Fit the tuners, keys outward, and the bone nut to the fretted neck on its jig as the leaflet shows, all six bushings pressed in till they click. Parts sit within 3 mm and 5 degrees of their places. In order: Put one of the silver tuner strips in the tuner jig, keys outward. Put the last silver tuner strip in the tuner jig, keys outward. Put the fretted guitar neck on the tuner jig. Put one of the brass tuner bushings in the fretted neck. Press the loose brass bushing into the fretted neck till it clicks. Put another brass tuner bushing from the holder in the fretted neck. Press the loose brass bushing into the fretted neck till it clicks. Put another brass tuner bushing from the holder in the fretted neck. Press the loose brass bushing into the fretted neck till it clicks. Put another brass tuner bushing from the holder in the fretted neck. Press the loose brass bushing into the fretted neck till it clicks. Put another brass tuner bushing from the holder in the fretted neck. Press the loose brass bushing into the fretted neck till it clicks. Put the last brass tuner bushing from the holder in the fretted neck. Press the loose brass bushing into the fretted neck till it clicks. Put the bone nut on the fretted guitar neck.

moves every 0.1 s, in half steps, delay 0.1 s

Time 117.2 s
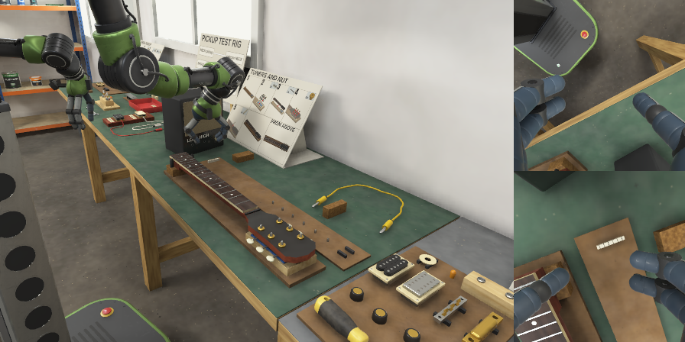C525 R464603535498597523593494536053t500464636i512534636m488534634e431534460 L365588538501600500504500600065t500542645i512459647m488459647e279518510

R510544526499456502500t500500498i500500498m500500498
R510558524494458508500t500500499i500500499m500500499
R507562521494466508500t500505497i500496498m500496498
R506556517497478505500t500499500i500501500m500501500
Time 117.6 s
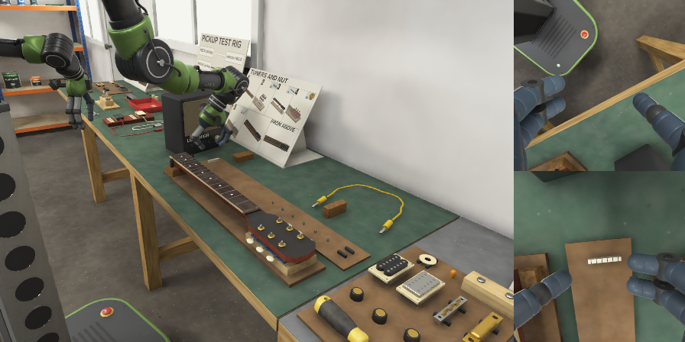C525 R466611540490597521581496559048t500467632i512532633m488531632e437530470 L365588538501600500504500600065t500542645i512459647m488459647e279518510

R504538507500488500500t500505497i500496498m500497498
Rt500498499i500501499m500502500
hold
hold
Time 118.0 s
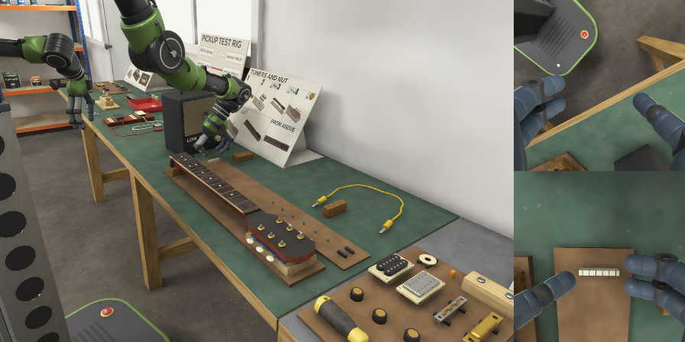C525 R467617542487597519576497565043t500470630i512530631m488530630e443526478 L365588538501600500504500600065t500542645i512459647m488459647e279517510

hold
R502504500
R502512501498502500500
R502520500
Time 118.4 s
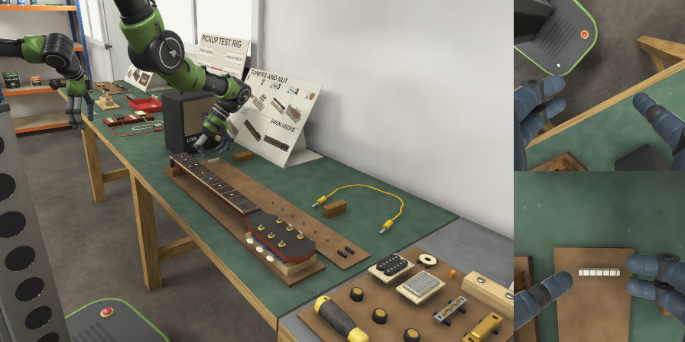C525 R467618542488597519576497565045t500468630i512531631m488531631e443526479 L365588538501600500504500600065t500542645i512459647m488459647e279517510

R500524498
R499520496
R499514496
hold
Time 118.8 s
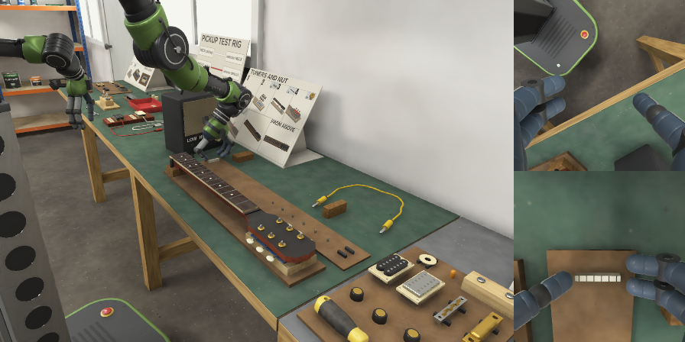C525 R467622542487597518576498564045t500468630i512531631m488531631e445524481 L365588538501600500504500600065t500542645i512459647m488459647e279517510

hold
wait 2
Rt500509500i500491500m500491500
Rt500502499i500499499m500499499
R500498498t500505498i500497499m500497499
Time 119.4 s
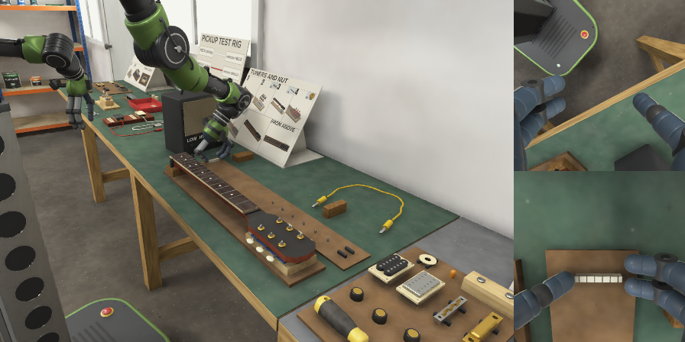C525 R467622542487597518576498564038t500472630i512527631m488527631e445524482 L365588538501600500504500600065t500542645i512459647m488459647e279517510

Rt500501500i500495500
Rt500500501i500495500m500500501
Rt500499501i500495501m500501501
Rt500501499i500500499m500499500
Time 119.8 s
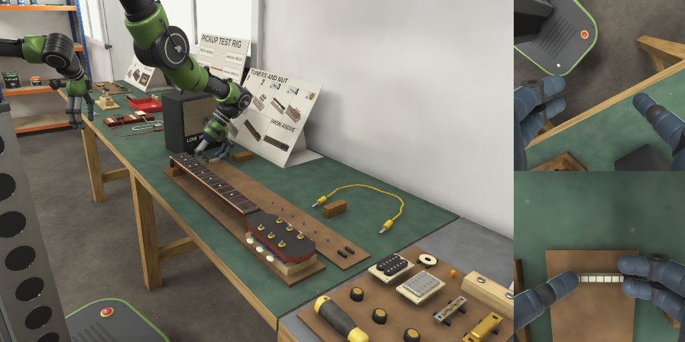C525 R467622542487597518576498564035t500473630i512523631m488527631e445524482 L365588538501600500504500600065t500542645i512459647m488459647e279517510

Rt500505498i500498499m500496499
R499496496t500506498
R499492496t500504499
R499482496t500503500i500498500
R501468496t500503499m500496499
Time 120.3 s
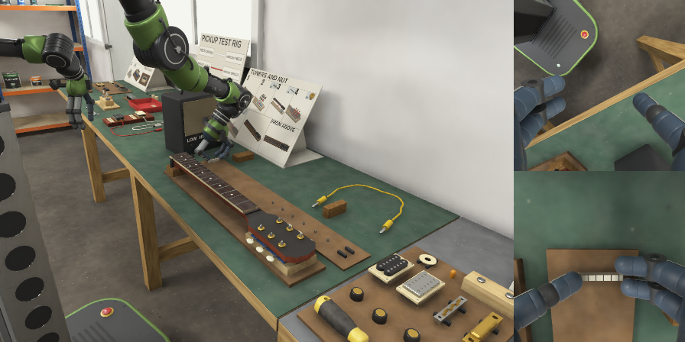C525 R467622541487597518576498564029t500477628i512521630m488526630e445524481 L365588538501600500504500600065t500542645i512459647m488459647e279517510

R506454482502510500500t500504499i500498500m500495499
R511440460502524500500t500505498i500498499m500494498
R519436432502548500500i500497499
R525440408502572501500t500506498m500493498
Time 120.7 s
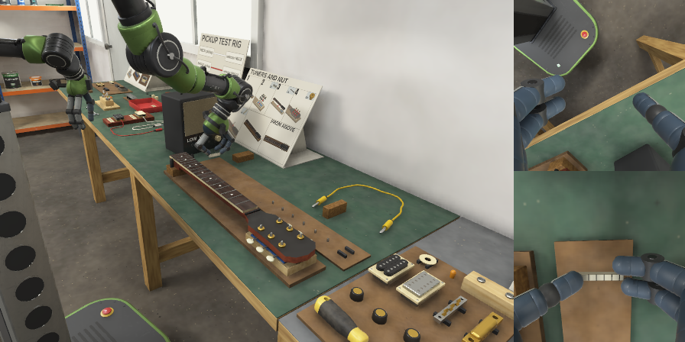C525 R468615539489597520580497560028t500478629i512519630m488526631e441528474 L365588538501600500504500600065t500542645i512459647m488459647e279517510

R530452392502590501500t500506497i500498499m500492497
R530460386502600501500
R532464385502602501500i500499500m500491497
R531468388504604499500
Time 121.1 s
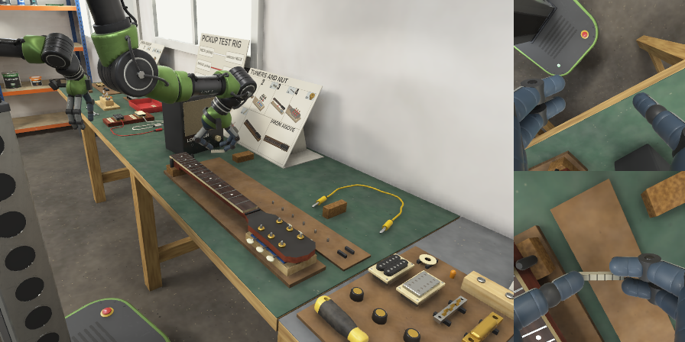C525 R473606522499597524599497516027t500478628i512517628m488527631e430535454 L365588537501600500504500600065t500542645i512459647m488459647e279517510

R532476392504604499500
R528484395501604498500
R528490395501604498500
R528494395501604496500
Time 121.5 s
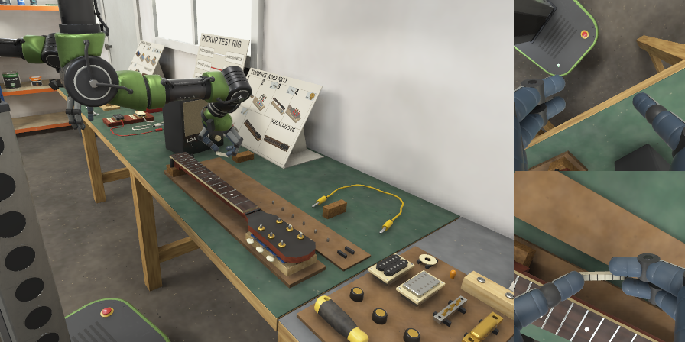C525 R479601503514597521589497455026t500478628i512516629m488527631e414536441 L365588537501600500504500600065t500542645i512459647m488459647e279518509

R532496394501604496500
R534498393501604496500
R537498395499604496500
R537500395499602496500
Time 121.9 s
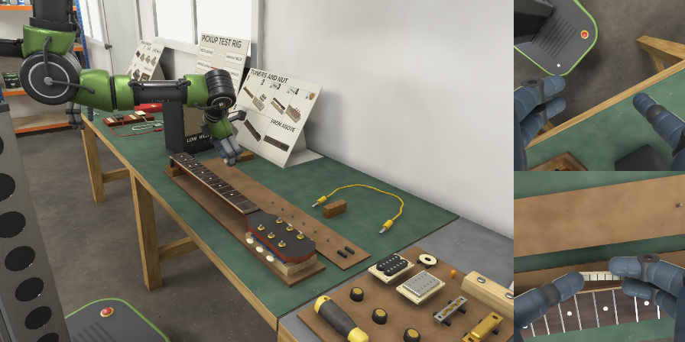C525 R485600485525596510546497411026t500478628i512516629m488527631e398534438 L365588537501600500504500600065t500542645i512459647m488459647e279518510

R538500392497602497500
R538502392497604497500
R540504392497602497500
R539504394497600495500
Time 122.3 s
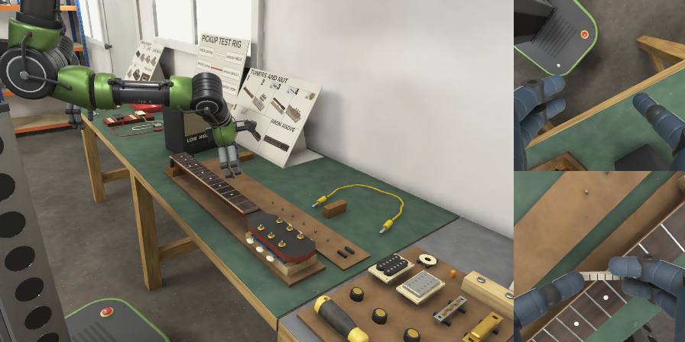C525 R492600466526596493485496401026t500478628i512516629m488527631e390532440 L365588537501600500504500600065t500542645i512459647m488459647e279518510

R537504403497590495500
R530504419495576497500
R525510432496556499500
R521518440498538499500
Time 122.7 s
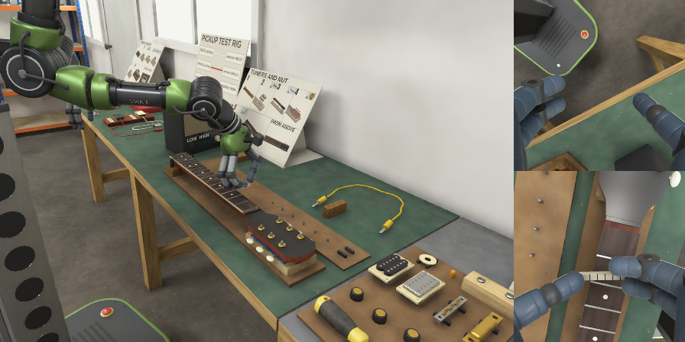C525 R498601449520596479435496424026t500478628i512516629m488527631e390532443 L365588537501600500504500600065t500542645i512459647m488459647e279518510

R517526449498522499500t500505499i500499500m500490496
R514528456
R509522467
Rt500506498
